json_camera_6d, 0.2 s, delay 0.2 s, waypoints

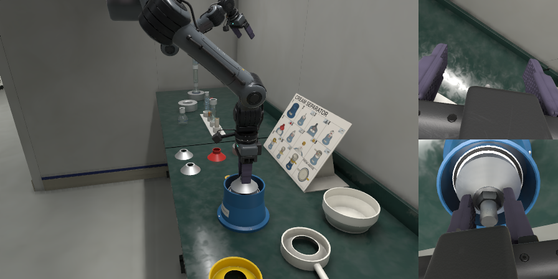R 112 116 930, 1 91 41, 12 40 -91, 36. L 199 -573 1612, 55 53 65, 58 31 -75, 94. Base. Camera 642, -2 -91 -41
{"right": {"position": [0.112, 0.116, 0.930], "rotation": [0.993, -0.057, 0.101, 0.115, 0.402, -0.908], "gripper": 0.036}, "left": {"position": [0.199, -0.573, 1.612], "rotation": [0.595, -0.792, 0.135, 0.583, 0.309, -0.752], "gripper": 0.094}, "base": [0.000, 0.000, 0.000]}

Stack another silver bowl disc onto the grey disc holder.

{"right": {"position": [0.113, 0.123, 0.933], "rotation": [0.993, -0.058, 0.100, 0.115, 0.401, -0.909], "gripper": 0.034}, "left": {"position": [0.199, -0.573, 1.612], "rotation": [0.597, -0.792, 0.130, 0.577, 0.311, -0.755], "gripper": 0.094}, "base": [0.000, 0.000, 0.000]}
